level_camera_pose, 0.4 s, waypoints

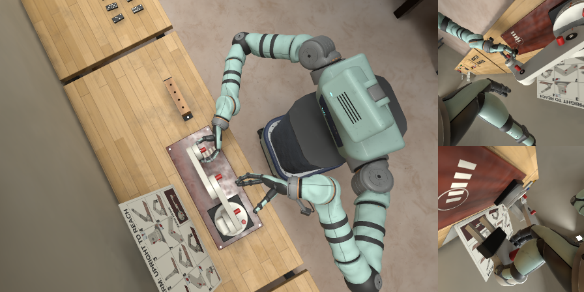R -69 1109 137, -87 -1 -50, 50 0 -87, 43, tips 13 11 104, 18 66 105, 3 68 106. L 82 880 -14, -88 0 -47, 40 -53 -74, 81, tips 13 11 103, 18 -89 104, 3 -90 105. Base. Camera 2055, 0 99 14, 100 0 0
R483777284413499450550500413043t500500500i500500500m500500500 L521720247412500453540447426081t500500500i500500500m500500500 B500500500

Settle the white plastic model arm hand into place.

R483778285413499450550500413029t501517497i500493499m500490498 L521720246i500501500
